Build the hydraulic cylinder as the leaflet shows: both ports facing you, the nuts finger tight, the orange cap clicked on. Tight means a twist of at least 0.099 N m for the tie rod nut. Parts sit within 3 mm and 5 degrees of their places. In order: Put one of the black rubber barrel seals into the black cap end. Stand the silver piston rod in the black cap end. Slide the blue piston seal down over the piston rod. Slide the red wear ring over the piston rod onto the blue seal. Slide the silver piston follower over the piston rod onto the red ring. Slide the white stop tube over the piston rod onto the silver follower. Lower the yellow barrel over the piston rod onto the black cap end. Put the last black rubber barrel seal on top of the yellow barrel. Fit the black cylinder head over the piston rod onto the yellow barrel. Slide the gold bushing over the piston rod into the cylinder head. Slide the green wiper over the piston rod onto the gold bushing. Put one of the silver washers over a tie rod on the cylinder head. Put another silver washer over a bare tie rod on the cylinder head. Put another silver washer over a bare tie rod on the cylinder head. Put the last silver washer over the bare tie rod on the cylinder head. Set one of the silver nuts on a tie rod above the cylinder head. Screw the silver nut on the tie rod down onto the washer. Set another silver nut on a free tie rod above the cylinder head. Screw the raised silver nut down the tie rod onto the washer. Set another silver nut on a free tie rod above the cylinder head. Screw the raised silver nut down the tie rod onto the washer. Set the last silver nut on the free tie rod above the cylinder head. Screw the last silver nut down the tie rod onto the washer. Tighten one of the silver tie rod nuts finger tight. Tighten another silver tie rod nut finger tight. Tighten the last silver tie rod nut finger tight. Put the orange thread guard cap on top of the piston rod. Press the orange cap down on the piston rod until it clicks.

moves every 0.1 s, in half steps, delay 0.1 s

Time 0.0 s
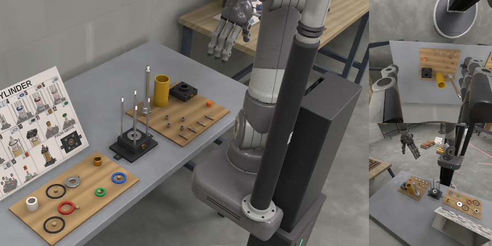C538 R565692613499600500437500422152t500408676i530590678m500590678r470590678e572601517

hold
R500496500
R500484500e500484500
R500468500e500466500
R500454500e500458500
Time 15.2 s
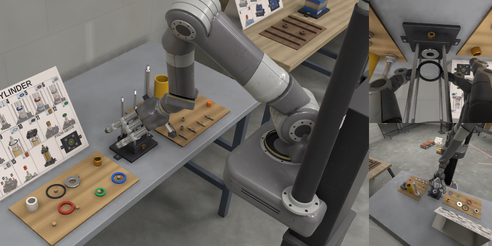C538 R484752565448574542438500422049t500462661i530600674m500535661r470600674e518609491

R504522498
R501510498
hold
hold
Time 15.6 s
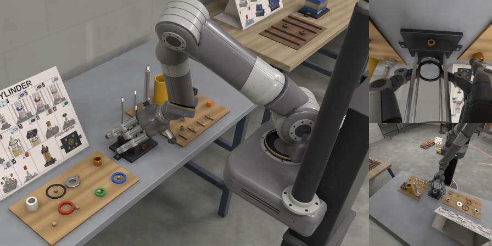C538 R484756565447573542438500422049t500462661i530600674m500535661r470600674e513616491

hold
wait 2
R503510500
R504520498
R500522500
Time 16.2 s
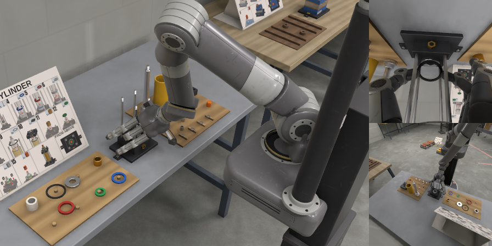C538 R485757565447574542438500422049t500462661i530600674m500535661r470600674e512617491

R497518500
R496512502
R495510503
R496510505
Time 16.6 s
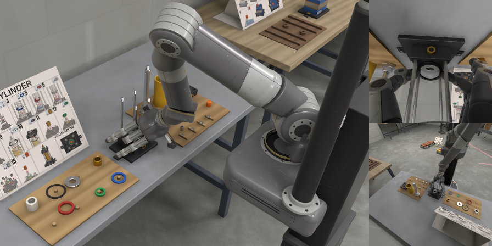C538 R484761565447574542438500422049t500461661i530600674m500534661r470600674e509621492

R497510503
hold
hold
hold
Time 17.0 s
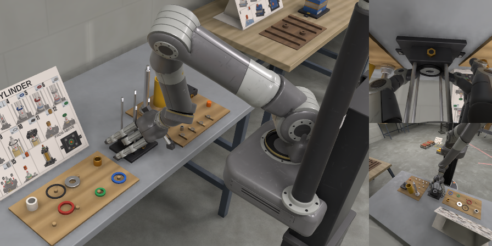C538 R484762565447574542438500422049t500462661i530600674m500534660r470600674e508623492

Rt500502499m500497499
R499498502t500501500m500499500
Rt500499501m500502502
R499496502t500498503m500503504
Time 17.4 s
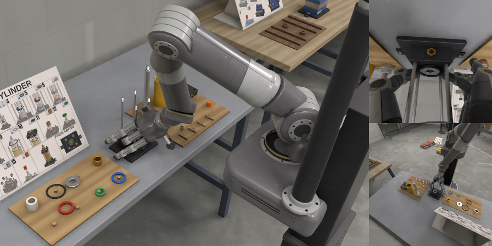C538 R484762565447574542438500422050t500461661i530600674m500535661r470600674e508622492

Ri500504498m500503505r500504498
R500496500t500498503i500514491m500503505r500514491
R500494500i500516490r500516490
R500492500t500500501i500515489r500515489
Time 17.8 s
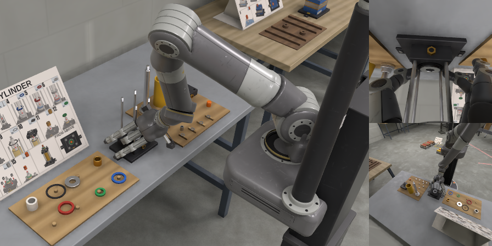C538 R484761566447574542438500422056t500459665i530608669m500539667r470608669e509622492

R500488500i500512491r500512491
R500484500i500508493r500508493
R501486498t500499500i500505496r500505496
R501492498t500499500
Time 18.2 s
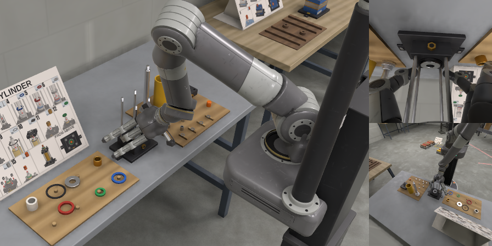C538 R484759566447573542438500422057t500459665i530623659m500540667r470623659e510619492

Ri500504497r500504497
Ri500502498r500502498
hold
Rt500498502m500502502
Rt500486509i500502498m500514508r500502498
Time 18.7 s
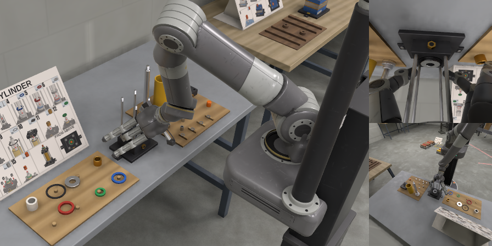C538 R484758565447574542438500422058t500458666i530623659m500540667r470623659e511618492

Rt500467513i500503497m500532512r500503497
Rt500460509m500540508
Rt500467503m500533502
Rm500519499
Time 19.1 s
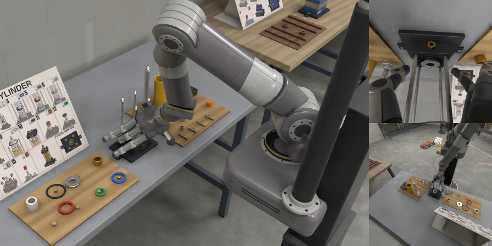C538 R484758565447574542438500422119t500429678i530622659m500571680r470622659e511618492

Rt500492499m500508499
Rt500494498
hold
R500488500
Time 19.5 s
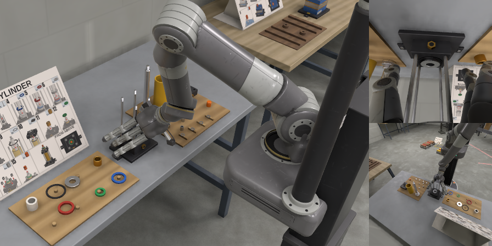C538 R484758565447574542438500422152t500410677i530622659m500590678r470622659e511618492

R500466500
R500444500495500496500e544442490
R499426502492500491500e571418495
R499424502490500487500e585412509
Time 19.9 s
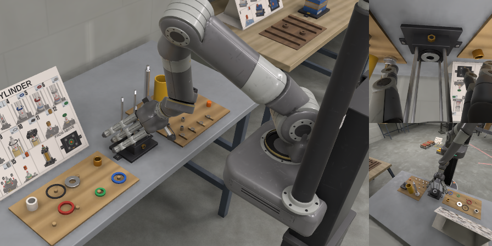C538 R484751565448575541438500422152t500407676i530622659m500590678r470622659e516611490

R499442502492500488500r500502498e576430520
R497460503492500491500r500504497e561450529
R497468503490500490500
R499468502490502490500r500502498
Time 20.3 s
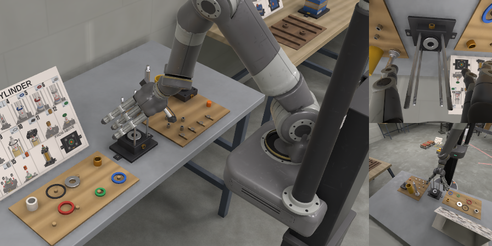C538 R483738565454581536438500421152t500407676i530622659m500590678r470623659e532596494

R500468500490502490500
R500472500493500492500t500502501i500502498m500499501
R500480503497500495500t500504502i500500499m500494502r500496503
R501490498t500503500i500503497m500497500r500499500
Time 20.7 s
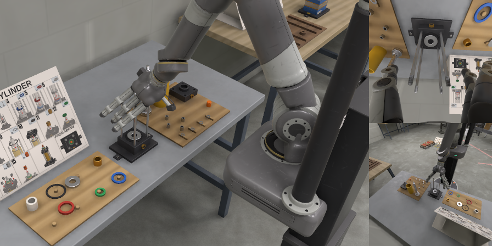C538 R484731565460586532438500422152t500407676i530622659m500590678r470625657e546588503

R499488502t500501500i500504497m500498500
R500490500498500499500t500503501i500502498m500495501r500497503
R500492500497500497500t500499500i500504496m500501500r500502499
R500490500t500502501i500500499m500497501r500499502e544496548
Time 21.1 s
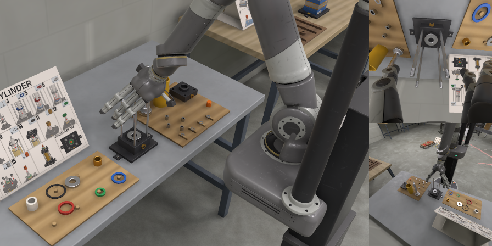C538 R484729565462587531437500422152t500410677i530622659m500586679r470623658e553586509

R500484500t500501499i500503498m500502498r500502498e543496542
R500484500t500501500i500501500m500499500r500499500
R499486502498498499500t500503501i500495504m500495501r500495504
R498490499t500499500i500499500m500500499r500502499
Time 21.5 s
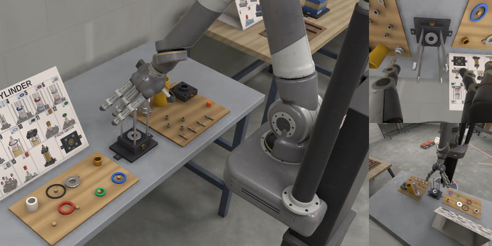C538 R484726566463588530437500422149t500412677i530625657m500585679r470623658e561584517

R500490500498500499500t500502501i500499500m500496501r500499501
R501488498498500499500t500498499i500506494m500502499r500503497
R500488500497500497500t500502500i500504496m500496501r500498502
R500488500t500503500i500501500m500495501r500493506
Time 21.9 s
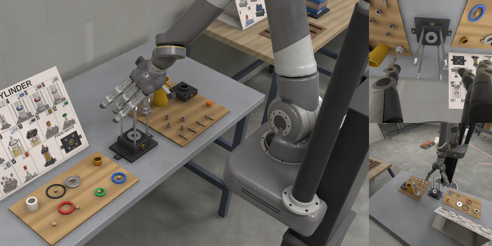C538 R484723566463588529438500422146t500413677i530617663m500582680r470622659e565584520

R500486503498500499500t500501499i500507494m500501499r500502498
R503476515495500496500t500508498m500500498e519498508
R503464531492500494500t500502498r500506495
R504462549489500491500t500509499m500491499
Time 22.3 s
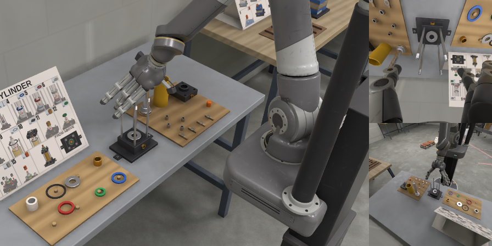C538 R484719567466590527438500422140t500416677i530622659m500580679r470622659e569583522

R509470569487500487500t500510500m500489500
R512480584484498485500t500510500m500489500
R513486593483498483500t500507500m500489500
R515488597481500482500t500506500m500489500
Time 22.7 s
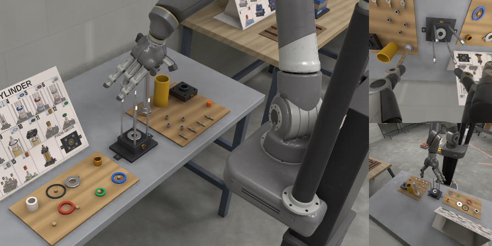C538 R486712581474595518438498421119t500427676i530624657m500569678r470625657e575587533

R516488595481500482500t500506500m500488500
R514492594483500483500t500507500m500488500
R513496595483502483500t500508500m500488500
R511506578487502484500t500509500m500488500
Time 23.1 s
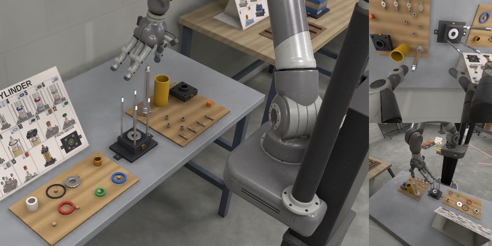C538 R490709602486599504438495421098t500433676i530624657m500555678r470625657e573599550

R507516549492500488500t500509500m500488500
R501516524497500495500t500509500m500488500
R501508511500500497500t500509500m500488500
Rt500509500m500495500
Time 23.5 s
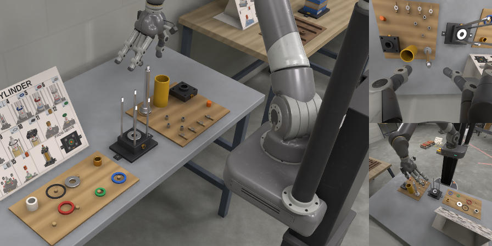C538 R492712614495600495438493422074t500443676i530624657m500540678r470625657e567610559

R500500500t500511500m500495500
Rt500512500
Rt500512500
Rt500508500
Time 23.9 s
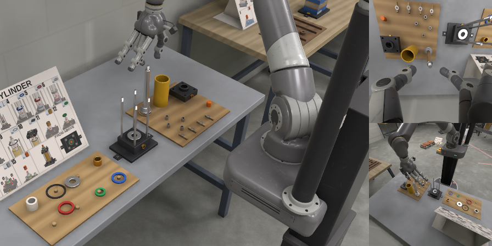C538 R492712614495600496438494422055t500455676i530624657m500533678r470625657e567610559

Rt500503499i500499501m500494499r500498501
Rt500504500i500500499m500499500r500499500
Rt500503499m500498499
Rt500507499i500497502m500495499r500496504
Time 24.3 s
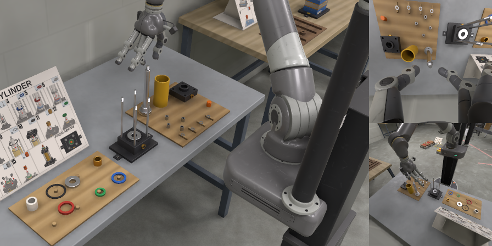C538 R492712614495600496438494422044t500462676i530624658m500529678r470623658e567610559

R498510499t500503500i500503497m500502500r500502499
R496526499i500503497
R496538499i500503497r500502498
R498544499
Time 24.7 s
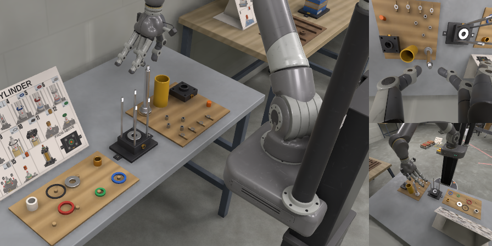C538 R491715614495600496437494422040t500466676i530618662m500530678r470624657e566611560

R501544498
R500542500
R500536500i500506495
R500526500
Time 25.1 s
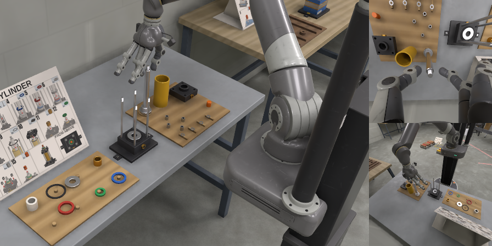C538 R491725614496600496437494422041t500466676i530616665m500531678r470625657e565615563

R500516500
Ri500505496
Ri500505496
Rt500504500i500506495m500497500
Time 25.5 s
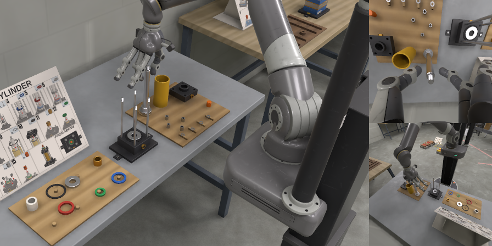C538 R491729614495600496438494422041t500466676i530619662m500531678r470625657e564617564

Rt500505500m500496500
Rt500505500m500496500
Rt500505500m500496500
Rt500505500m500496500
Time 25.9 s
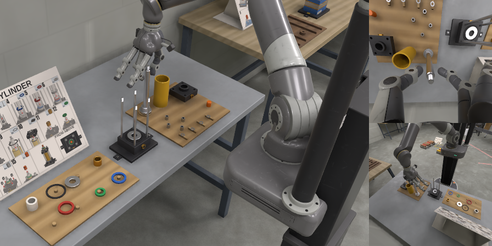C538 R491729614495600496438494422034t500470676i530623658m500528678r470625657e564616564

Rt500505500m500496500
Rt500505500m500496500
Rt500505500m500496500
Rt500505500m500496500
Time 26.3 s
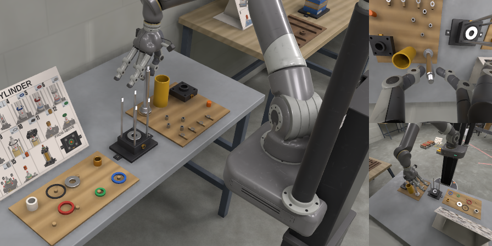C538 R491729614495600496438494422024t500476676i530623658m500523678r470625657e564616564

Rt500501500m500496500
Rt500499500m500496501
Rm500496501
Rt500501500m500499500
Rt500513495i500499500m500483492r500497503
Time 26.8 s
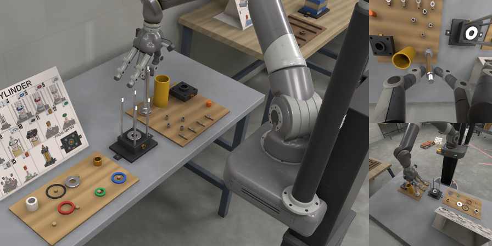C538 R491728614495600496438494422018t500477676i530623658m500518679r470625657e564616564

Rt500525489i500496503m500467482r500493506
Rt500532484i500493506m500457473r500493506
Ri500493505r500492506
Ri500495504m500457474r500492506
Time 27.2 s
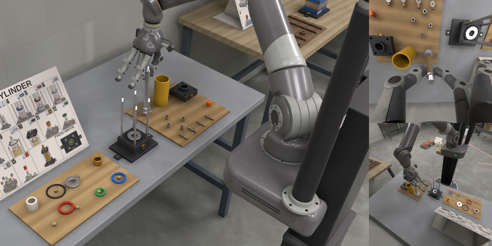C538 R491729614495600496437494422013t500480675i530615665m500516677r470618662e564616564

Ri500495503r500492506
Ri500494504r500492505
R501496498r500492505
Ri500494504r500492505
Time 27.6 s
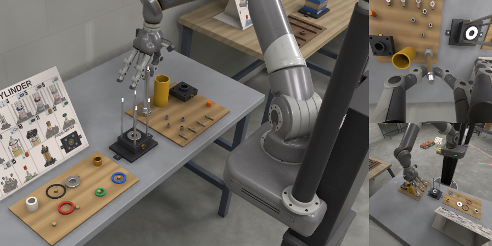C538 R491729614495600496438494422012t500480675i530608670m500516677r470608670e564616564

R500496500m500457473r500492504
hold
Ri500499500r500496502
R500486500i500501499r500495502
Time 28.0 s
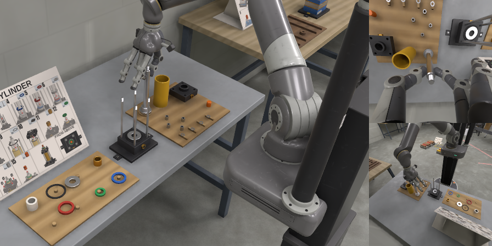C538 R491729614495600496438494422012t500480675i530603673m500516677r470599674e564616564

R500470500i500500499
R501452498i500497501
R501438498i500495502
R500424500i500494503
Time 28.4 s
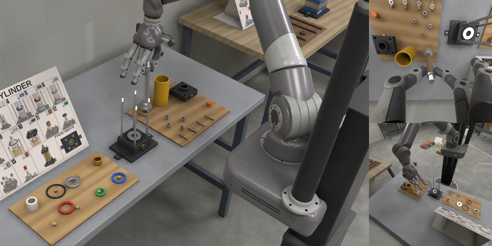C538 R491722614495600496437494422013t500480675i530601673m500516677r470595676e565614562

R501408498i500494503
R499398489
R496396473e510464469
R491404457
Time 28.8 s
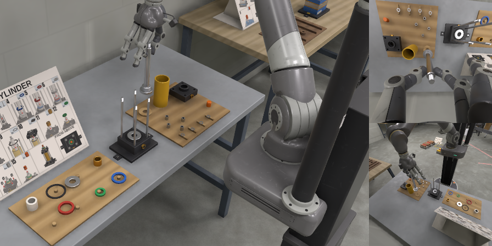C538 R491702612495600496438494422012t500480675i530595676m500516677r470595676e567607556

R491414441
R489424427
R488432419
R488434416
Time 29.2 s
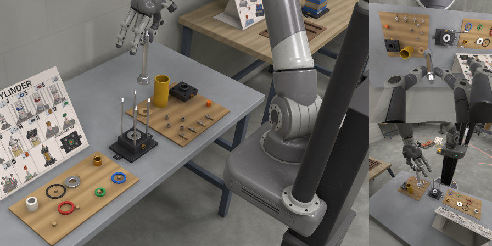C538 R489684599495600496438494422012t500480675i530595676m500516677r470595676e569597546

R488436416
R489440414
R489446412
R488476416
